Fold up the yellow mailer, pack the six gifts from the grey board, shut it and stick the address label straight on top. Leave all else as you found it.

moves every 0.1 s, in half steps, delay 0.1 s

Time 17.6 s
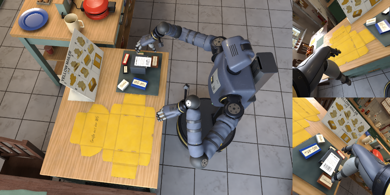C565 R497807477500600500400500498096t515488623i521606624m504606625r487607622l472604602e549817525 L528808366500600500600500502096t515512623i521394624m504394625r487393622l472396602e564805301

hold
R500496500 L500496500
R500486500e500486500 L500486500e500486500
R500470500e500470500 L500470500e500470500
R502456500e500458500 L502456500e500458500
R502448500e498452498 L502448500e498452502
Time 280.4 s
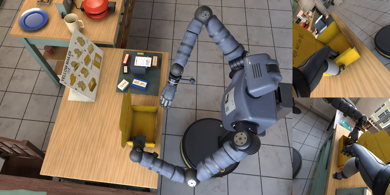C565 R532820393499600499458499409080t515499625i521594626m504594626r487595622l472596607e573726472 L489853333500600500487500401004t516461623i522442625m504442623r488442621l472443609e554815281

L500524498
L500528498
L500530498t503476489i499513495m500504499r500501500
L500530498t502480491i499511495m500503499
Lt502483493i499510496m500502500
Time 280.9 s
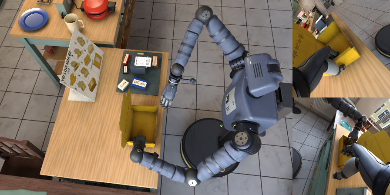C565 R533820393499600499458499409080t515499625i521594626m504594626r487595622l472596607e573726472 L489853333499600501487501401004t516460623i522442625m504442623r488442621l472443609e554815281

L500526498t501485494i499509497r500501500
Lt501487495i499508498m500502500
Lt501490496i499506498m500502499l500501500
Lt500494498i499504499m500501500r500501500l500501500
L500514500t500498500i500502500l500501500
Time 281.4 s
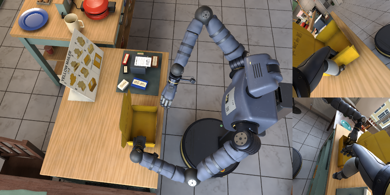C565 R533820393499600499458499409080t515499625i521594626m504594626r487595622l472596607e573726472 L489855333499600500487500401005t516461623i521441625m504441624r488441621l472442609e555816281

L500510500t500501500i501499500m500499500r500499500l500499500
Lt500501500i501498500m500498500r500497500l500498500
Ll500498500
hold
Ll500499500
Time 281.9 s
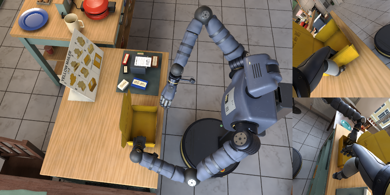C565 R532820393499600499458499409080t515499625i521594626m504594626r487595622l472596607e573726472 L489856333500600500487500401010t516463623i522439625m504439625r488439621l473441609e555816281

Lt500503500i500497500m500496500r500497500l500496500
L500496498t500509500i499494499m500494500r500495500l500492500
L502492498t500508501i499494500m500496501r500496500
L500488500t500509501i499494500m500496501r500495500l500492500
L500488500r500496500
L500490500m500498500
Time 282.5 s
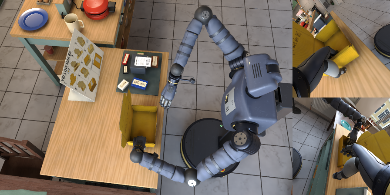C565 R532820393499600499458499409080t515499625i521594626m504594626r487595622l472596607e573726472 L489855333500600500488500401025t515472624i521432625m504433625r488433621l473432609e555816281

Lm500499500
hold
hold
L504480504i500499500r500501500
L506458506500498500500t500498500i500503500m500502500r500502500l500502500
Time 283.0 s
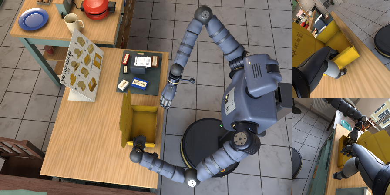C565 R532820393500600499458499409080t515499625i521594626m504594626r487595622l472596607e573726472 L490852333500600500488500401030t515475624i521430625m504431625r488430621l473428609e555815280

L504436502t500495499i500502500
L500428498500496500500t500498500m500502500r500502500l500502500
L489436486500494500500t500497500i500501500
L481456477500492500500t500492498i500504499m500503499
L485488481500494498500t499500500i501500500m500501500
